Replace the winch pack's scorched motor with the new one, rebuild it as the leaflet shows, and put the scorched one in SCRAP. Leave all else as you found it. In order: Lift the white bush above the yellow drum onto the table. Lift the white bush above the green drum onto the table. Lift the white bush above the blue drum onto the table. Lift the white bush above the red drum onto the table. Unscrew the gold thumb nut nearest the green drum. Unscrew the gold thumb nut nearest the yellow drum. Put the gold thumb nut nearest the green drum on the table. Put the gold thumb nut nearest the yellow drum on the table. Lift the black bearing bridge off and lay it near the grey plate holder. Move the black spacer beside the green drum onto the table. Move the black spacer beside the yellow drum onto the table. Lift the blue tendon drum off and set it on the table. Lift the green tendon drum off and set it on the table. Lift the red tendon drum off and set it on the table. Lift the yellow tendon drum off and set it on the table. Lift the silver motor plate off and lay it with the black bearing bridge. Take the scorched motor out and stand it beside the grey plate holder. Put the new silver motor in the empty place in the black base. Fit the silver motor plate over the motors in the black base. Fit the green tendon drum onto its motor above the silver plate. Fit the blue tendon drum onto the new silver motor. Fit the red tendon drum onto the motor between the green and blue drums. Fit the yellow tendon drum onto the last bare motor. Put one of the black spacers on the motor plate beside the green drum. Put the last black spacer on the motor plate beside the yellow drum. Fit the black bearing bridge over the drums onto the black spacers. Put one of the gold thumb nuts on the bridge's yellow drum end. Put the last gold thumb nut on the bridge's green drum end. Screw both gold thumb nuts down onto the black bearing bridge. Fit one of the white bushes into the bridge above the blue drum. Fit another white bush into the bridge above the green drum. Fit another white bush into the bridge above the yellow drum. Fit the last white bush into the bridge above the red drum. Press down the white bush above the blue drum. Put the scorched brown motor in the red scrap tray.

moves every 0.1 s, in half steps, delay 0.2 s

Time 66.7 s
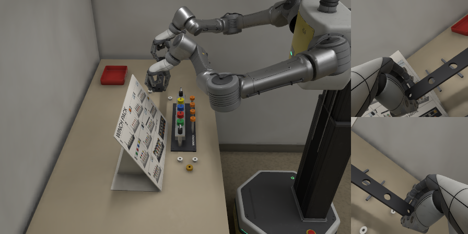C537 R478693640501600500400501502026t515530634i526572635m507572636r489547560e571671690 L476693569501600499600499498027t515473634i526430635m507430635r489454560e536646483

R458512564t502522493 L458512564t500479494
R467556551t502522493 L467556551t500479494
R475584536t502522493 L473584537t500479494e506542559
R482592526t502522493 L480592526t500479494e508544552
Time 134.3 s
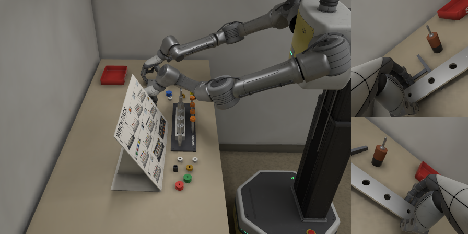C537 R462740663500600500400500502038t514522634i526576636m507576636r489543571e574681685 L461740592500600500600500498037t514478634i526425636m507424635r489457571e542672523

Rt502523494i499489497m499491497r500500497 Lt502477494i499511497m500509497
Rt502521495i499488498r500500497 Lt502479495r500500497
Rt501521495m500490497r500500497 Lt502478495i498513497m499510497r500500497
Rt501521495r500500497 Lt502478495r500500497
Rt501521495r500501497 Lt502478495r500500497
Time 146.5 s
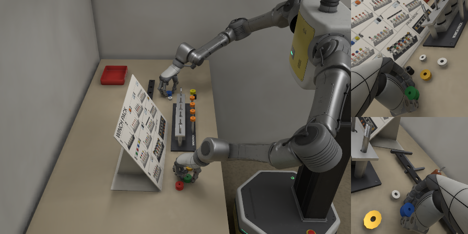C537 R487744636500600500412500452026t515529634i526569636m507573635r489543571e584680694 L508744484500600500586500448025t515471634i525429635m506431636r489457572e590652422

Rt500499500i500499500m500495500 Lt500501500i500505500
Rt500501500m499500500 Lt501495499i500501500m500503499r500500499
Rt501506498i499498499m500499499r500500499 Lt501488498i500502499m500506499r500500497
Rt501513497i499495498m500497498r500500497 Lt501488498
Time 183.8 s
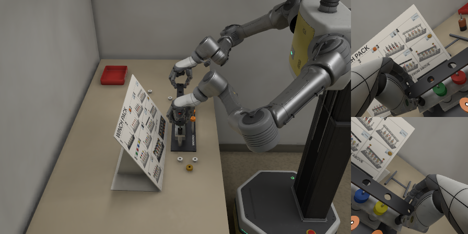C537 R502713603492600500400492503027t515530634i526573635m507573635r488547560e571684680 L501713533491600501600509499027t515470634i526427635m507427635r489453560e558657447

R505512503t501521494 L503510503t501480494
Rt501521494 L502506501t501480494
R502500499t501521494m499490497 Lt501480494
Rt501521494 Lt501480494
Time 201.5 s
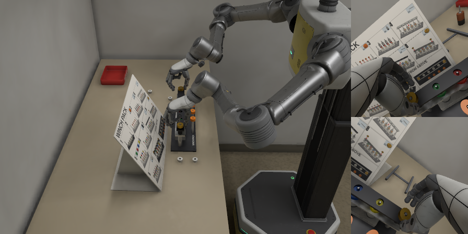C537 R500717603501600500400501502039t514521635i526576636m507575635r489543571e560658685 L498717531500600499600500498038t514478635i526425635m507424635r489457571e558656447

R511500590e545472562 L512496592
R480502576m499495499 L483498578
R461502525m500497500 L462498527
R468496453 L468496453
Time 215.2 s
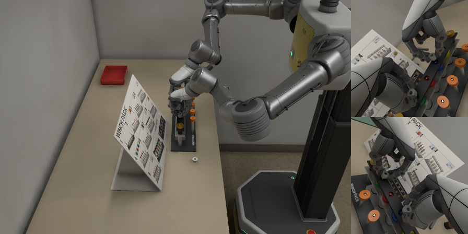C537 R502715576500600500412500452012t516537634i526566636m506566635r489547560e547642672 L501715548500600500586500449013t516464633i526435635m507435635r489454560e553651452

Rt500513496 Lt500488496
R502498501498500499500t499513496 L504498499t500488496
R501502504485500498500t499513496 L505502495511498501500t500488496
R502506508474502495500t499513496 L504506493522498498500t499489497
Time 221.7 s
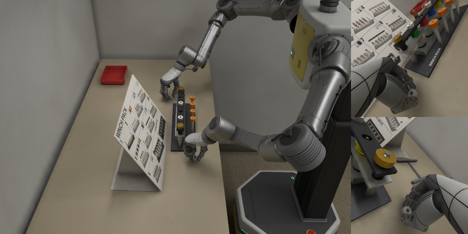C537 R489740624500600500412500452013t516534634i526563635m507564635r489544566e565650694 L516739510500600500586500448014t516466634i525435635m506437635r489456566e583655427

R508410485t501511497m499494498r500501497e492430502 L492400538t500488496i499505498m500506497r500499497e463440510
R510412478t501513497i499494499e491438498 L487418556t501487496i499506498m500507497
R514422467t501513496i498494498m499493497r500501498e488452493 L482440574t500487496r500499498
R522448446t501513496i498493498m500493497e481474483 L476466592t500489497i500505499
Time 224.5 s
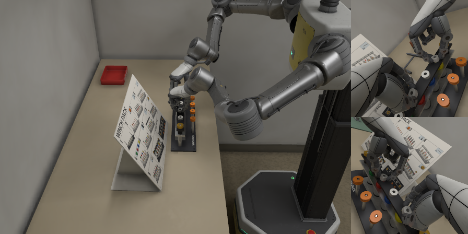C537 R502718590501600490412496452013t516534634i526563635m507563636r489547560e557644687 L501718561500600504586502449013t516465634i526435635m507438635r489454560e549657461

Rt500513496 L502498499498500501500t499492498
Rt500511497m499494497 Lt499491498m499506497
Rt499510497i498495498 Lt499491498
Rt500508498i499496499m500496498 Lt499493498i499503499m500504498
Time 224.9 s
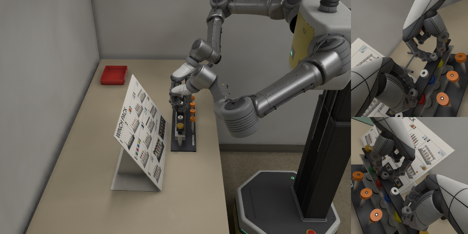C537 R502718590497600497412496452012t516535634i526563635m507563635r489547560e556644685 L501718561497600497586502449013t516466634i526435636m507438636r489454560e547657463

Rt500503500i500499500m501499500 Lt500498500i500501500m500501500
R502498499t500499500i501500500m501500500 L502498499t500501500i500499500m501500500
Rm500501500 Lm500499500
Ri500501500 Lt500501500i500499500m500499500
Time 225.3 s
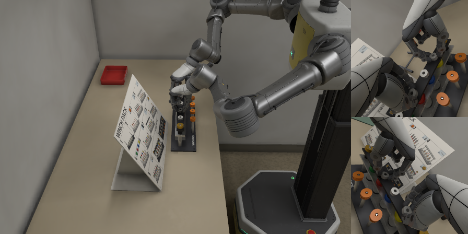C537 R502718590497600497412496452013t516534634i526564636m507564635r489547560e555644685 L501718561497600497586502449014t516466634i526434636m507437636r489454560e547657463

Rt500499500m500501500 Li500499500m500499500
Rt500497500i499504500m500503500 Lt500503500i500496500m500497500
Rt499493500i500510500m500509500r500499503 Lt499506500i500492500m500492500r500501503
R502496499t499492500i499509500r500497506 L502496499i500494500m500491500r500501506
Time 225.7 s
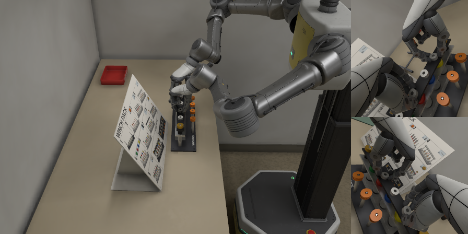C537 R502718590497600497412496452016t516533634i527565636m507565636r489547560e555644685 L501718561497600497586502449017t516468635i526433636m507436636r489454560e547657463

R502484499t499496500i499505500m500505500r500497507 L502484499t500502500r500501507
R504474499t501504501i499496500m500496500r500498508 L502474501t501495500i500503500m500504500r500502509
R504478499503500497500t501506501i500494500 L504478501503500497500t501492500i500506500
R504488499507500496500t501506500i500494500m500494500r500500504 L504488501507500494500t501493500m500506500
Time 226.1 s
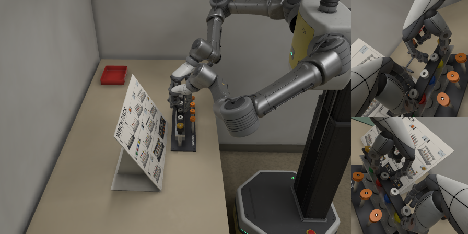C537 R502717590497600497412496452032t514526634i526574636m507574636r489544566e555643685 L501717561497600497586502449030t515473635i526426636m507427636r489455565e547656463

R501494498507500496500t501507500i500494500m500494500 L502494501t501494500i500506500m500506500e496488501
R502500499t501506500i500494500m500494500 L500500500t501495500i500506500m500506500e497494503
R502504499500500500500t501505500i500494500m500494500 L500506500t501495500i500506500m500507500
R502510499t501506500i500493500m500494500 L504512501t501495500i499506500m500507500
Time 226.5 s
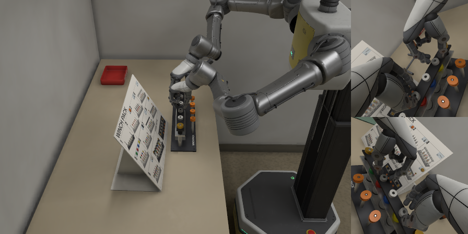C537 R502714590500600500412500452018t516532635i526567636m507567636r489543571e554639684 L502714562499600500586501449016t516465635i526432636m507434636r489457572e547653462

R502510499t501506500i500493500m500494500 L504510501t501495500i499506500m500507500
R501506498t501505500i500493500m500494500 L501506496t501495500i500507500m500505499
R503496480t501506499 L502496479i500504499m500502499
R503486460t500504499i499496499m500498499e476494467 L503486458t501492497i499505498m499505498r500500499
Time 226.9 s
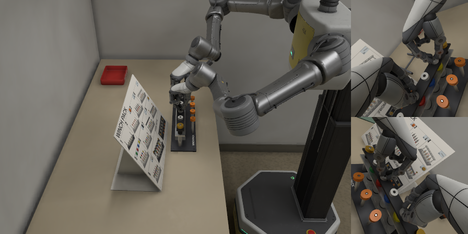C537 R502716590500600500412500452003t517540635i526559636m507559636r489543572e554641683 L502716562499600500586501449002t517459635i525440636m507443636r489457572e547655463

R500490435t501512496i498494497m499495497r500500498e467502451 L500490435t501491497i498508497r500500497
R500500427t502521491i497489495m499490494r500500497e464512440 L502502427t501489496i499506498m499505497
R503510451t503527487i496487493m499487493r500500497 L501510452t501489496m500505497r500500497
R502508485t503526488m499489494r500500497 L502508485t501488496i498506498r500500497
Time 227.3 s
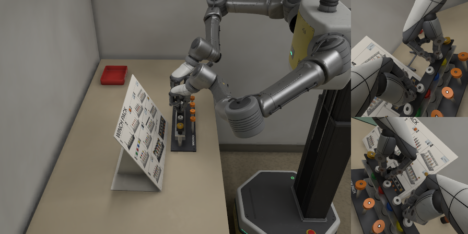C537 R502714582500600500412500452000t517544634i526554636m507555635r489543571e550641677 L501714554499600500586501449000t518455634i525444635m507446635r489457570e550652456

R503496503t502524489i496486494r500500497 L501496504t501487496
R502486506t502522490m501498499r500500497 L501486504t501487495i498507497m499505497r500499498
Rt502520490r500500497 L502486501t501487495r500499498
R502494499t502519490r500501497 Lt501488495i498507497
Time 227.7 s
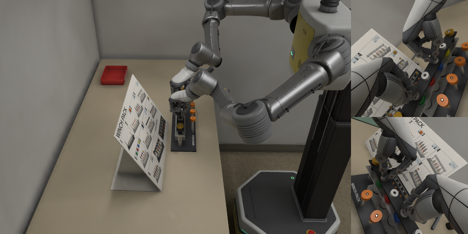C537 R502715576500600500412500452000t519551632i526557636m505544629r489544567e547642672 L501716548499600501586501449000t518454634i526444636m507447634r489456567e554652451

R504496499t501519490m500499499r500501497 Lt501484493i497509496m499507496
Rt501518491i493486494r500501497 Lt502483492r500499499
Rt501518491 Lt502482492i497510496m499508496r500499498
Rt501518490r500501498 Lt502481492i497511496
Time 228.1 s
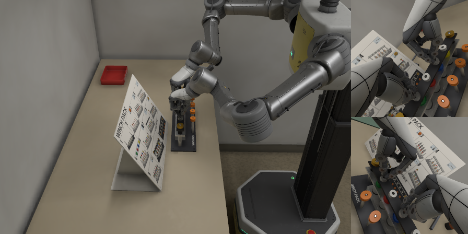C537 R502714576500600500412500452000t519553631i529556636m505544630r489544563e547642672 L501714548499600500586501449000t518453634i526444635m507447634r489455565e553651451

R501498502t501519490i494484493 Lt502480492m499508496
R501498502t501519490i494484493r499502499 Lt502479491i497512495m499508495r500500499
Rt501518491 Lt502478490m499509495
Rt501518491 Lt502481491m499507496
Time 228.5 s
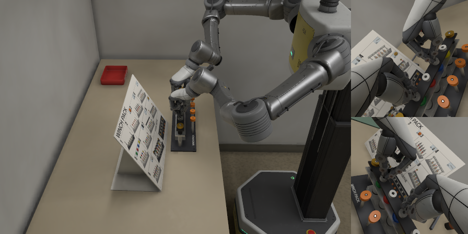C537 R502714576500600500412500452000t519553631i529556636m505544629r489546561e547641672 L501714548499600500586501449000t518452633i526444636m506448634r489455563e553651451

Rt501518491 Lt502479490m499508496r500499499
Rt501518491 Lt502477489i496513494m499508495
Rt501518491 Lt502477489i495514494
R502500501t501518491 Lt502478489r500500499
R502502501t501518491 Lt502479489i495516493m501501499
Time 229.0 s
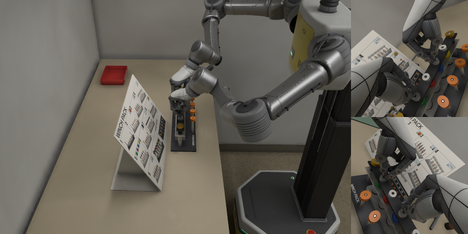C537 R502714576500600500412500452000t519553631i527557636m505544629r488547560e547641672 L501714548499600500586501449000t519450633i527443636m505454631r489454562e553651451

Rt501518491 Lt502479490m501501500
R504498499t501518491 Lt502479490
R504496499t501518491 Lt501487494i496512495m500498501
Rt501518491 Lt500494498i496509497m500495503r500500501
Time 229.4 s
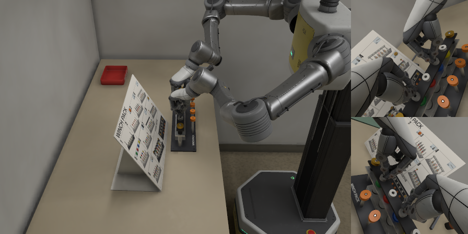C537 R502714576500600500412500452000t519553631i527557636m505544629r488547560e547642672 L501714548499600500586501449000t519448632i527443636m506456629r489454561e553651451

R502500499t501518491 Lt500494498r500501502
R502508499t501518491 Lt501488494i495512495m500498501
R502512501t501518491 Lt500492496i497510496m500497502r500501502
R502510501t501518491 Lt500491496i497511496
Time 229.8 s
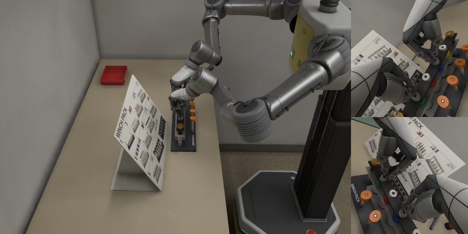C537 R502714576500600500412500452000t519553631i527557636m505544629r488547560e547642672 L501714548499600500586501449000t519449633i527442637m506455630r489454562e553651451

R502500499t501519491 Lt502481491i496516493m500502499
R502488501t501518491 Lt502480491r500499499
R502484501t501518491 Lt501484493i495514495m500501500
R502488499t501518491 Lt501489495i495512495m500498501
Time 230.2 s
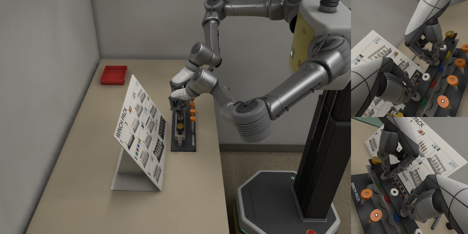C537 R502716576500600500412500452000t519553632i527557636m505544629r488547560e547643672 L501714548499600500586501449000t519448632i527442636m506455630r489455563e553651451

Rt501518491 Lt500494497i496510496m500496502
Rt501518491 Lt500495498i497510496m500496502r500501501
R502498501t501518491 Lt501486493i497514494m500499500
Rt501518491 Lt502482491i496517494m500502499r499500500
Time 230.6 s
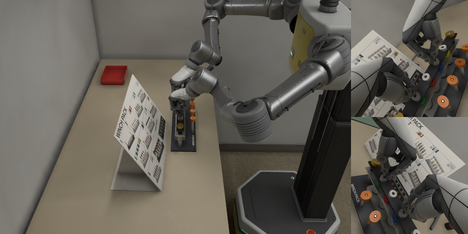C537 R502714576500600500412500452000t519553632i528557636m505544629r488547560e547642672 L501714548499600500586501449000t519448632i526441636m506454630r489454562e553651451

Rt501518491 Lt502481491
Rt501518491 Lt501482491i494516493m500502499r500499498
Rt501518491 Lt500489495i495512495m500498501
Rt501518491 Lt500492497i495510496m500497502r501500500
Rt501518491 Lt500489495i495513495m500498501r500501501
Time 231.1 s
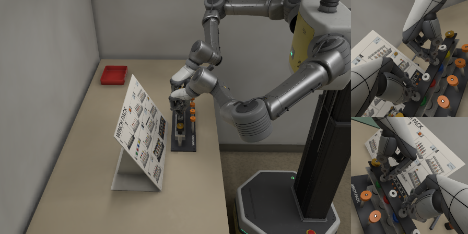C537 R502714576500600500412500452000t519553632i528557636m505544629r488547560e547642672 L501714548499600500586501449000t519447632i528443636m506455630r489454562e553651451

Rt501518491 Lt501487494m500501500
Rt501518491 Lt501488495m500499501
Rt501518491 Lt501488495m500499501
Rt501518491 Lt500491496i497513495m500498501
Rt501518491 Lt500492496i497512495m500497501r500500501
Rt501518491 Lt500492497i497512496
Rt501518491 Lt501488494i496513495m501500500
Rt501518491 Lt501483492i495516494m500503499r500500499
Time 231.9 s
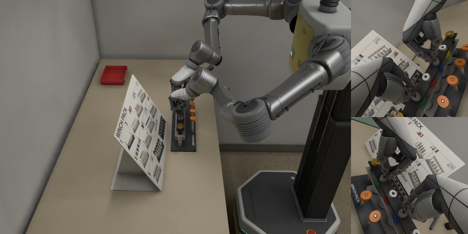C537 R502714576500600500412500452000t519553632i528557636m505544629r488547560e547642672 L501714548499600500586501449000t519447632i527442636m506454631r489455563e553651451

Rt501518491 Lt500489495i495513495m500500501
Rt501518491 Lt500492497i496511496m500498502
Rt501518491 Lt500494497m500497501r500500501
Rt501518491 Lt500494497i497511496m500497501
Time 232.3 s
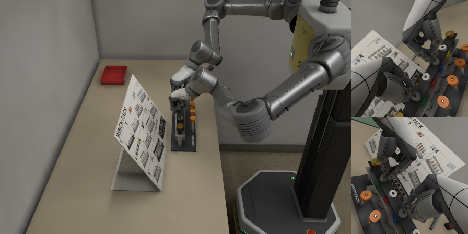C537 R502714576500600500412500452000t519553632i528557636m505544629r488547560e547642672 L501714548499600500586501449000t519447632i527441637m506454631r489455562e553651451

Rt501518491 Lt500493497r500500502
Rt501518491 Lt501485493i495515494m500502499r500500501
Rt501518491 Lt501483492i495516494r500500499
Rt501518491 Lt501485493i495515494r500499498
Rt501518491 Lt500489495i495513495m500499501
Rt501518491 Lt500491496i495511495m500498501
Rt501518491 Lt500490496i496512495r500500501
Rt501518491 Lt501488495i496514495m500499500
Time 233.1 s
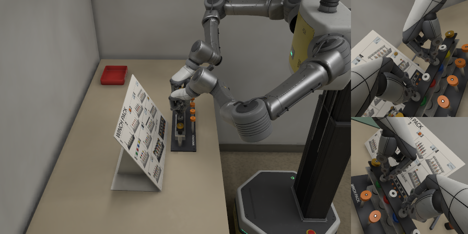C537 R502714576500600500412500452000t519553632i528557636m505544629r488547560e547642672 L501714548499600500586501449000t519447632i527442637m506455630r489454562e553651451

Rt501518491 Lt501484493i496516494m500502499r500501500
Rt501518491 Lt501488494i496514494m500501500r500500499
Rt501518491 Lt500493496i496512495m500498501
Rt501518491 Lt500496498i496509496m500497502r500500501
Rt501518491 Lt501487494i494514495m500501500
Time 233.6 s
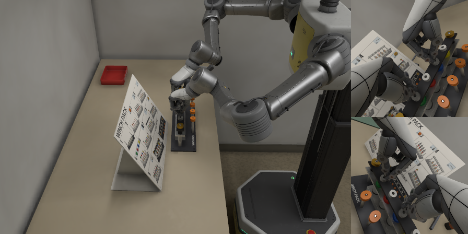C537 R502714576500600500412500452000t519553632i528557636m505544629r488547560e547642672 L501714548499600500586501449000t519446632i528442637m506454630r489455562e553651451

Rt501518491 Lt502480490i494517493m500504498r500500499
R494494508t501514492i495487494m500501500r500499501 L502492499t501485492i495514494m500501499r500500499
R480484518500504500500t498496499i498500498m501514504r501498504 L505482495t498504499i499499499m501486503r500501503
R460482534500508500500t495476503i499516500m501527506r501499506 L511476480500498500500t495525503i499484500m501473505r500501506
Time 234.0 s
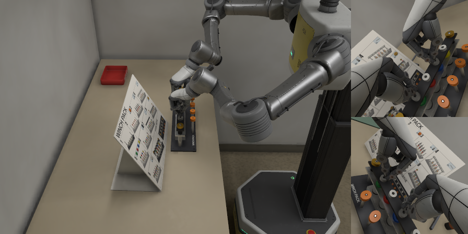C537 R502714576500600500412500452000t519553632i527557636m505544629r488547560e547642672 L501714548499600500586501449000t519446631i527441637m506455630r489454562e553651451

R438490551500510500500t495469503i499519500m501530505r501497508e506480515 L520478459499496498500t494533503i500481499m501468505r500501506
R424496561500512500500i500519500m501523503r500498507e506482513 L526480445499494498500i499482499m501475504r500501506
R419498565500514500500i499510499m501513501r500499505e505488509 L528482438500492500500m500487501
R419502565500514500500e504494505 L528482438500492500500
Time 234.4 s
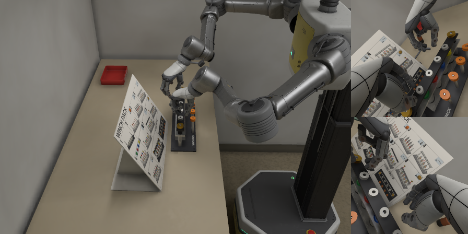C537 R491712585500600500410500457027t515530634i526573636m506572635r490544568e548638675 L504709541500600500587500450028t515470634i527426636m507427635r489456568e556647447

R421506566501512502500e497496497 L528482438500494500500
R421510566501512502500e496502493 L529484440499494498500
R421512566499514502500e489508484 L528482438499492498500
R421512564499514502500 L528482438498492499500
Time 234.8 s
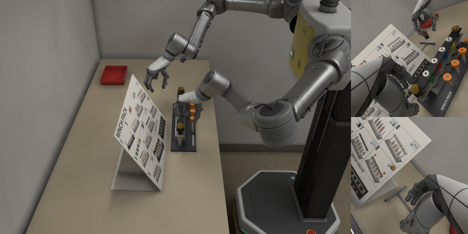C537 R472713599501600500406501466042t514522634i525580635m507580635r489544571e548636676 L510706527499600501589501455044t514479634i526419635m507419636r489456571e566642436

R422512564501514502500 L529482440498494499500
R422512564501514502500 L529482440500494500500
R421512564501514502500 L529482440500494500500e553456468
R429510558501512502500 L525486447499494498500e545460475
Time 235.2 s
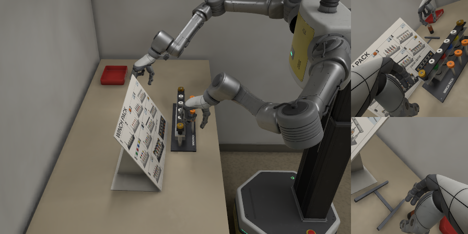C537 R454716614501600500403501476042t514522634i525580635m507580635r489544571e547637673 L516702514500600500592500460044t514479634i526419635m507419636r489456571e578635426

R442508546501510504500 L517490464
R465506531 L512494482500498500500
R487502514 L505494495500498500500
R499500504502502501500
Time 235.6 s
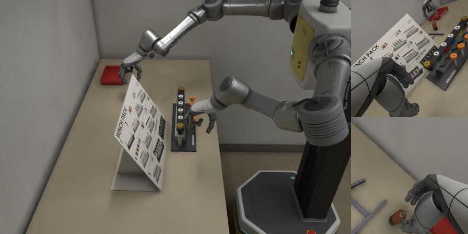C537 R440718625501600499401501484042t514522634i525580635m507580635r489544571e543640665 L520700504500600500593500463044t514479634i526419635m507419636r489456571e589627421

L502498501
R504498499
hold
R504506501
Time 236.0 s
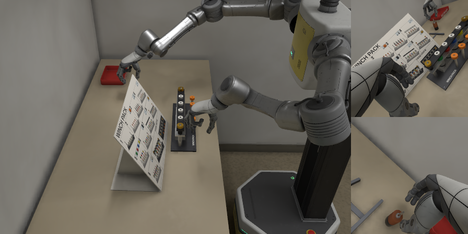C537 R439719626500600500401500485042t514522634i525580635m507580635r489544571e542640663 L520699503500600500593500464044t514479634i526419635m507419636r489456571e590627420

R504522501
R504538499
R504548499
R504548501t501504500i500497500m500496500
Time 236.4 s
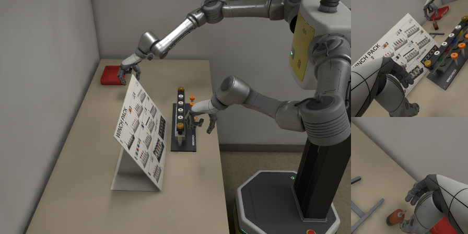C537 R439722626500600500401500485042t514522634i525580635m507580635r489544571e542642663 L520699503500600500593500464044t514479634i526419635m507419636r489456571e590627420

R506542498t501505500i500496500m500495500e497528476
R504528501t501505500m500495500
R504510501t501504500i500496500m500495500
Rt501503500i500496500m500495500
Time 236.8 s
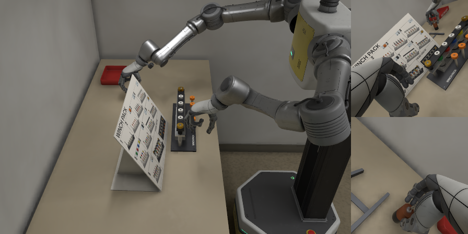C537 R439732625500600500401500485035t514525634i525577635m507577635r489544571e542649659 L520700503500600500593500464044t514479634i526419635m507419636r489456571e590627420

Rt500503500i500496500m500495500
Rt501503500i500496500m500499500
Rt500499500i500496500
Rt500499500i500501500m500498499
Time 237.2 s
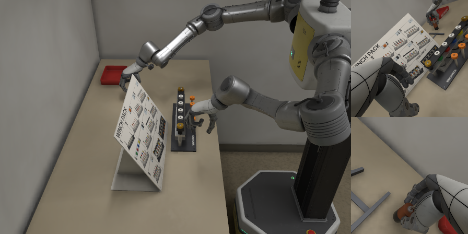C537 R439733625500600500401500485028t515528634i525572635m507573636r489544571e542650658 L520699503500600500593500464044t514479634i526419635m507419636r489456571e590627420

Rt501508498i500498499m499494498r500500499
Rt501515496i499495498m499491497r500500497
Rt501512497m499493498
Rt501513497m500492497r500500497
Rt501514497i499494499r500500497
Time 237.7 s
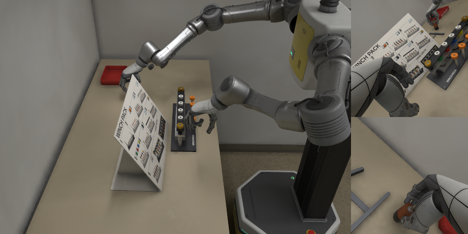C537 R439733625500600500401500485026t515529634i525571635m507572635r489544570e542650658 L520699503500600500593500464044t514479634i526419635m507419636r489456571e590627420

Rt501514497m500491497r500500497
Rt501514496r500500497
Rt500515496r500501497
R504496501t500515496i499493498r500501497
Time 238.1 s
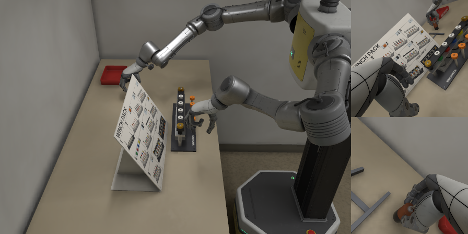C537 R439733625500600500401500485025t515530634i525571635m507571635r490544566e542650658 L520699503500600500593500464044t514479634i526419635m507419636r489456571e590627420

Rt500516496r500501497
Rt500516495m500490496
Rt500516495r499501498
Rt500517495
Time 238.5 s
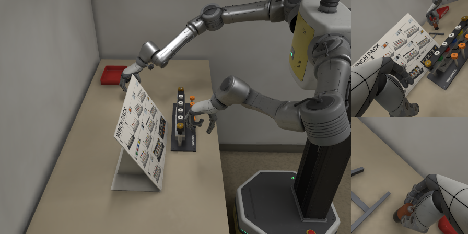C537 R439733625500600500401500485024t515530634i525570635m507571635r489545562e542650659 L520699503500600500593500464044t514479634i526419635m507419636r489456571e590627420

R504494501t500517495r500502499
R506482500t500518495i499492498
R505468505t500518495m500489496
R505462534500508500500t500519495
R507462567500518500500t500519494
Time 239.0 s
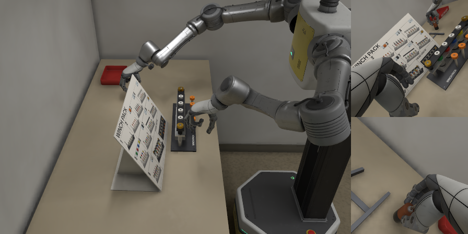C537 R439732625500600500401500485024t515530634i525570635m507571635r489547560e542649659 L520700503500600500593500464044t514479634i526419635m507419636r489456571e590627420

R506470588498524501500t500519494
R506480594498526501500t500519494e513488532
R506484596500526500500t500519494e514490527
R506484596502526499500t500519494e510494522
